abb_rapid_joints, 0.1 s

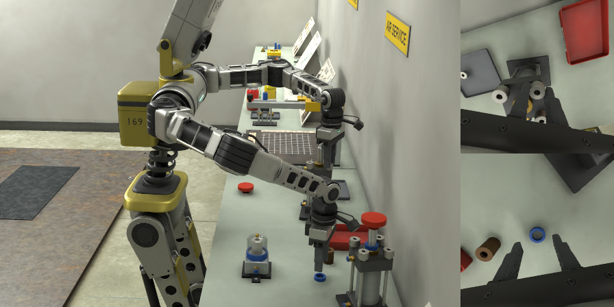R joints 88 48 -117 85 -89 61 -127, 476 -295 54, 0 0 -100, -28 -96 0, 50. L joints 93 21 -96 79 -87 85 -150, 507 82 196, 0 0 -100, -45 -89 0, 24. Torso joints 464. Base. Camera 388 -1694 865, -10 93 -34, 99 11 0
T_ROB_R: MoveAbsJ [87.9,48.0,-117.2,85.1,-88.9,61.0,-126.6], vmax, fine, tool0;
T_ROB_R: g_MoveTo 49.8;
T_ROB_L: MoveAbsJ [92.6,21.3,-96.5,78.7,-86.5,85.0,-149.6], vmax, fine, tool0;
T_ROB_L: g_MoveTo 23.9;
Set_torso [463.9];
Set_base [0.0,0.0,0.0];

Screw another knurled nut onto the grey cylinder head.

T_ROB_L: MoveAbsJ [92.6,21.3,-96.5,78.7,-86.5,85.0,-150.0], vmax, fine, tool0;
T_ROB_L: g_MoveTo 0.0;
